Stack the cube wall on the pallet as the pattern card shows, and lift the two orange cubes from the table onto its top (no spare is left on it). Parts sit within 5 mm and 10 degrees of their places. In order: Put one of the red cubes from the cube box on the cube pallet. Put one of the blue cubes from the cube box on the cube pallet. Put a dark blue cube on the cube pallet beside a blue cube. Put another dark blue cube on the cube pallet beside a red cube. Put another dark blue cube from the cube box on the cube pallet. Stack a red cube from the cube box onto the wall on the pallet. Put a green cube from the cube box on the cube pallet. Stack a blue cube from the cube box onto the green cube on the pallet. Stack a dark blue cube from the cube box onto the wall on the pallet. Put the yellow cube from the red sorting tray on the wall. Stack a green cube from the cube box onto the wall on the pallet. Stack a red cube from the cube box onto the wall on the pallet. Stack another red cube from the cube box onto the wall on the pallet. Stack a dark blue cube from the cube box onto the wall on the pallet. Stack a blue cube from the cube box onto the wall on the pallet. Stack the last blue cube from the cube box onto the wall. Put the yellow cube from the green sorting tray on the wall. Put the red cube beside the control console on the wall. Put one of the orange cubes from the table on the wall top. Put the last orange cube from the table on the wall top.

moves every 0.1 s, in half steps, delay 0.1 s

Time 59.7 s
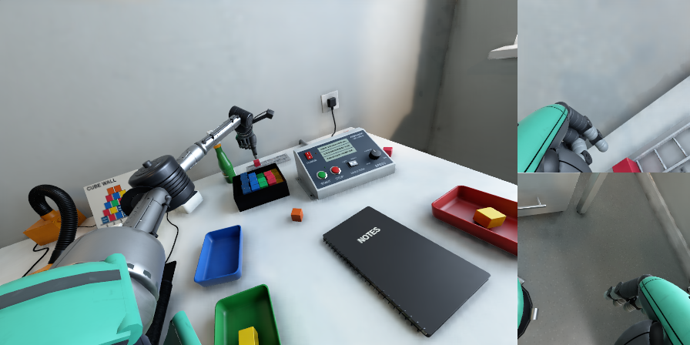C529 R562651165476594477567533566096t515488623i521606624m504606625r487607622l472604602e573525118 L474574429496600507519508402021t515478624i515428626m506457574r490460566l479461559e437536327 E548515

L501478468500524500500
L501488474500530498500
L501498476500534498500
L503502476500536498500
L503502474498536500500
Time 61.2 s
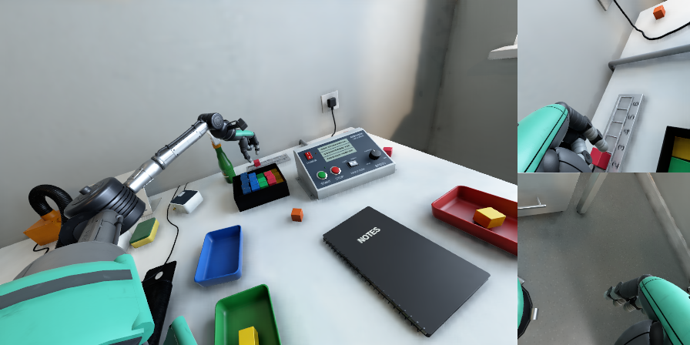C529 R562651165476594477567533566096t515488623i521606624m504606625r487607622l472604602e573525118 L476570409505600508440509420021t515478624i515428626m506457574r490460566l479461559e413537316 E548515

L501500474500536498500
L501500474500534498500
L501498474498534500500
L501498474500534500500
L501498476500536498500
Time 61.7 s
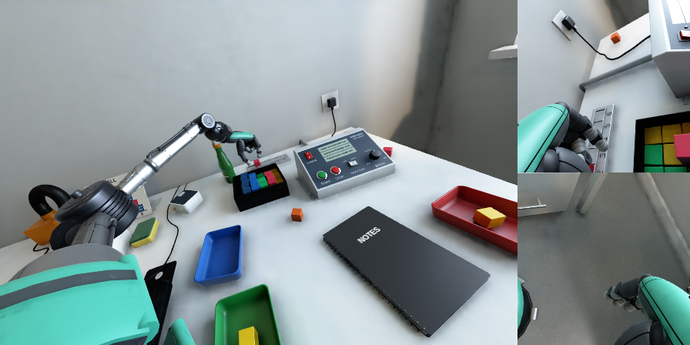C529 R562651165476594477567533566096t515488623i521606624m504606625r487607622l472604602e574525118 L476569402507600506419509442021t515478624i515428626m506457574r490460566l479461559e411537315 E548515

L501500476500534498500
L503500476498534500500
L503500476498534500500
L503502476500534498500
L501506476500528498500
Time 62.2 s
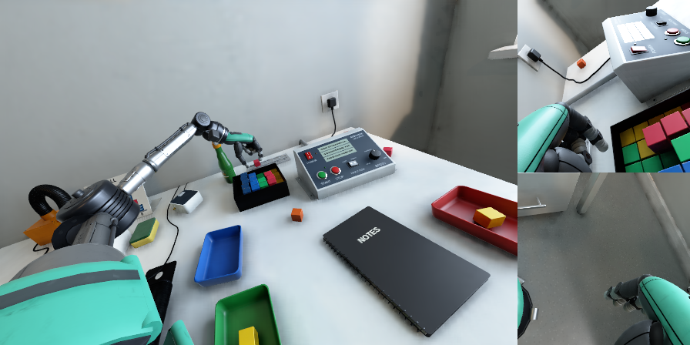C529 R562651165476594477567533566096t515488623i521606624m504606625r487607622l472604602e574525118 L476570396509600504407510466021t515478624i515428626m506457574r490460566l479461559e412537316 E548515

L501510478500522500500
L503514480
L505518482
L503514488498500500500
hold
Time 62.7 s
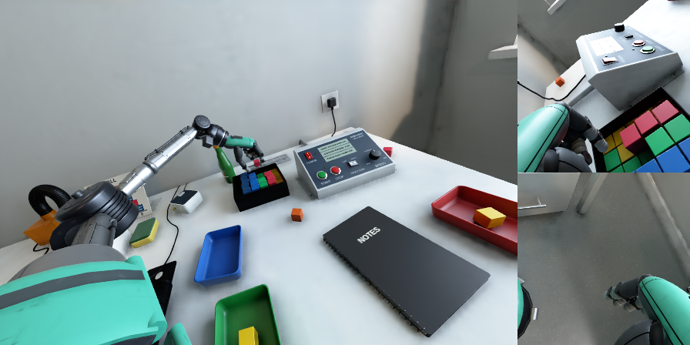C529 R562651165476594477567533566096t515488623i521606624m504606625r487607622l472604602e573525118 L477573391510599502402510481021t515478624i515428626m506457574r490460566l479461559e410538315 E548515

hold
hold
L502506500
L502512502
L502514502
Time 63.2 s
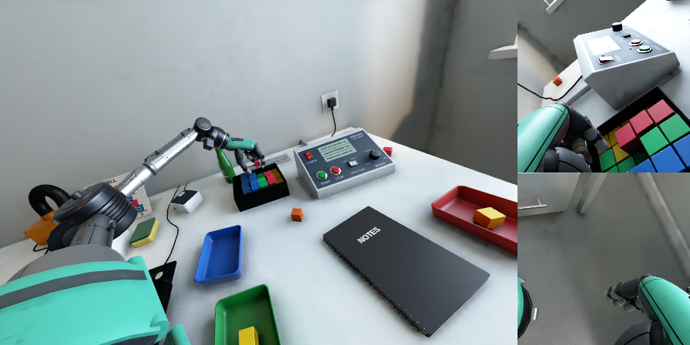C529 R562651165476594477567533566096t515488623i521606624m504606625r487607622l472604602e573525118 L477574391510599502402510481021t515478624i515428626m506457574r490460566l479461559e410538315 E548515

L502510502
L504510500
L506510502
L510508504t500499500
L516508507
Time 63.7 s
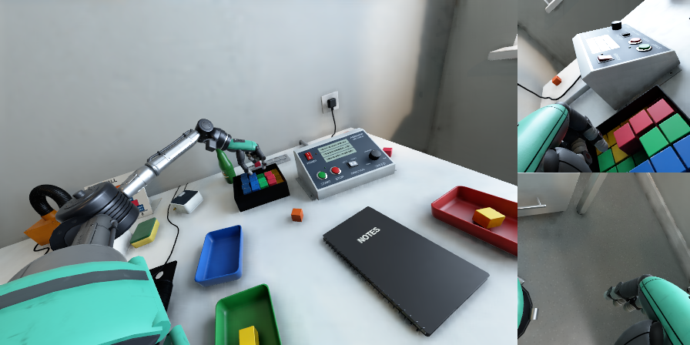C529 R562651165476594477567533566096t515488623i521606624m504606625r487607622l472604602e574525119 L478575391510599502402510481023t515481624i515428626m506457574r490460566l479461559e411538316 E548515

L520508507t500497500
L520508507
L518510505t499497500
L518510505t499497500
L516508505
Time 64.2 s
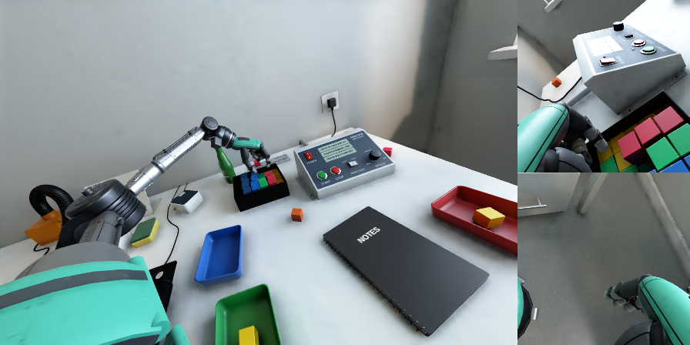C529 R562651165476594477567533566096t515488623i521606624m504606625r487607622l472604602e574525119 L483575392510600502402510481020t515478624i515428626m506457574r490460566l479461559e414538318 E548515

L512508507
Lt500501501
Lt500502501
L500498498t500503500
hold
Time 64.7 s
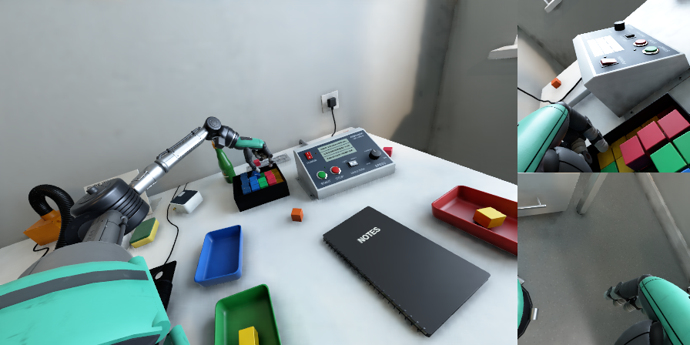C529 R562651165476594477567533566096t515488623i521606624m504606625r487607622l472604602e573525118 L484575393510599502402510481019t515476625i515428626m506457574r490460566l479461559e415539318 E548515

hold
Lt501503500
L498500500
L494498498
L490498496
